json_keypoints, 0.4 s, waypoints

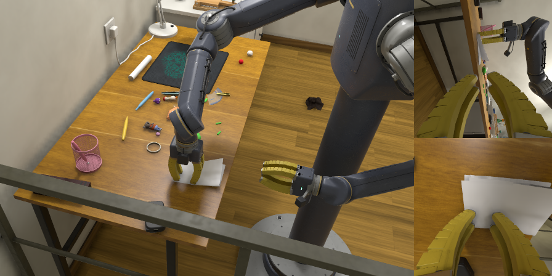R 536 99 7, -1 -2 -100, -96 28 0, 33. L 290 95 24, 93 -36 -4, 4 -1 100, 20. Camera 564 940 953, -7 -73 -68, -100 5 5
{"right": {"points": [537.3, 101.1, 127.0, 561.5, 91.2, 6.9, 510.6, 106.0, 7.2]}, "left": {"points": [177.9, 138.6, 28.0, 290.4, 94.7, 43.4, 288.9, 95.1, 3.7]}}

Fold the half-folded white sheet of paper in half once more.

{"right": {"points": [535.0, 98.9, 149.0, 560.6, 88.1, 29.0, 506.7, 103.8, 29.2]}, "left": {"points": [178.1, 138.9, 27.9, 290.4, 94.8, 42.7, 289.0, 95.2, 4.0]}}
